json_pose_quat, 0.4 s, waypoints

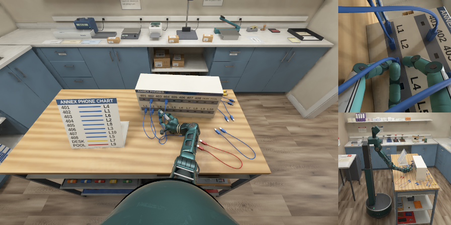R 654 51 60, 77 64 7, 39 -55 74, 17, tips 0 -14 153, 22 13 153, 10 -6 134. Base. Head 0 50. Camera 107 0 720, 64 0 -77, 0 -100 0
{"arm": {"position": [0.654, 0.051, 0.060], "rotation": [0.049, 0.493, 0.471, 0.730], "gripper": 0.017, "thumb": [0.000, -0.014, 0.153], "index": [0.022, 0.013, 0.153], "middle": [0.010, -0.006, 0.134]}, "base": [0.000, 0.000, 0.000], "head": [0.000, 0.872]}

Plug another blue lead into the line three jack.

{"arm": {"position": [0.643, 0.055, 0.061], "middle": [0.010, -0.006, 0.133]}, "base": [0.000, 0.000, -0.001]}
